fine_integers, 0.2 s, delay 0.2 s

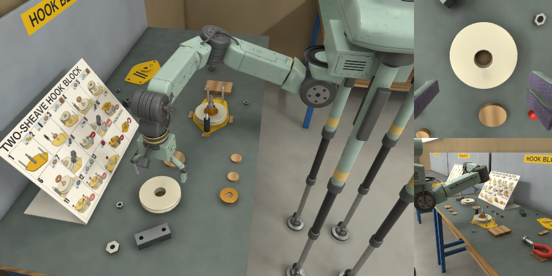R 653 356 919, -1 -1 -100, 99 -16 0, 120. Base. Camera 421 901 1603, 13 -72 -68, -98 -18 0
65332,35612,91886,23900,20325,-178,11972,0,0,0

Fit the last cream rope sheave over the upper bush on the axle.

66685,41776,88890,24191,20032,8,11973,-7,-3,0
